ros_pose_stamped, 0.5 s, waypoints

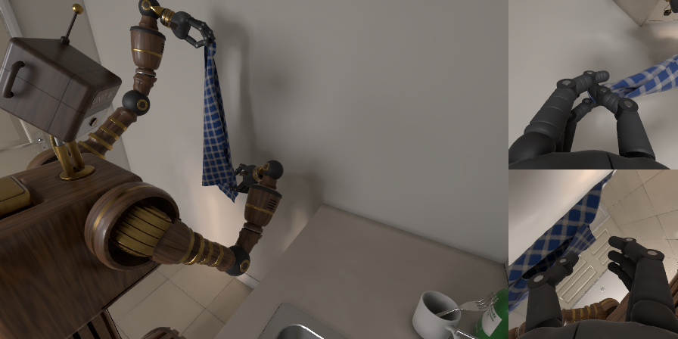R 570 -106 1041, 8 87 -49, -57 -36 -73, 45, tips 0 -32 145, 23 31 147, 0 31 146, -23 31 146. L 611 22 1592, 49 -75 -45, -13 45 -88, 0, tips 0 1 142, 23 13 140, 0 -12 149, -23 11 141. Camera -137 -731 1569, 72 53 -45, 59 -81 -2
right_pose: {position: {x: 0.5697, y: -0.1062, z: 1.0409}, orientation: {x: -0.818, y: 0.281, z: 0.118, w: 0.489}}
right_gripper: {position: 0.0452}
right_thumb: {thumb_x: 0.0000, thumb_y: -0.0324, thumb_z: 0.1447}
right_index: {index_x: 0.0230, index_y: 0.0311, index_z: 0.1466}
right_middle: {middle_x: 0.0000, middle_y: 0.0305, middle_z: 0.1461}
right_ring: {ring_x: -0.0230, ring_y: 0.0306, ring_z: 0.1464}
left_pose: {position: {x: 0.6105, y: 0.0222, z: 1.5918}, orientation: {x: -0.185, y: 0.832, z: -0.489, w: 0.185}}
left_gripper: {position: 0.0000}
left_thumb: {thumb_x: 0.0000, thumb_y: 0.0012, thumb_z: 0.1424}
left_index: {index_x: 0.0230, index_y: 0.0127, index_z: 0.1399}
left_middle: {middle_x: 0.0000, middle_y: -0.0120, middle_z: 0.1490}
left_ring: {ring_x: -0.0230, ring_y: 0.0111, ring_z: 0.1407}

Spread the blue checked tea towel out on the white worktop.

right_pose: {position: {x: 0.5864, y: -0.0908, z: 1.0378}, orientation: {x: -0.649, y: 0.515, z: 0.372, w: 0.419}}
right_gripper: {position: 0.0460}
right_thumb: {thumb_x: 0.0000, thumb_y: -0.0328, thumb_z: 0.1452}
right_index: {index_x: 0.0230, index_y: 0.0307, index_z: 0.1461}
right_middle: {middle_x: 0.0000, middle_y: 0.0309, middle_z: 0.1462}
right_ring: {ring_x: -0.0230, ring_y: 0.0310, ring_z: 0.1465}
left_pose: {position: {x: 0.6108, y: 0.0220, z: 1.5917}, orientation: {x: -0.184, y: 0.832, z: -0.489, w: 0.185}}
left_thumb: {thumb_x: 0.0000, thumb_y: -0.0177, thumb_z: 0.1298}
left_index: {index_x: 0.0230, index_y: 0.0128, index_z: 0.1399}
left_middle: {middle_x: 0.0000, middle_y: 0.0107, middle_z: 0.1392}
left_ring: {ring_x: -0.0230, ring_y: 0.0126, ring_z: 0.1397}
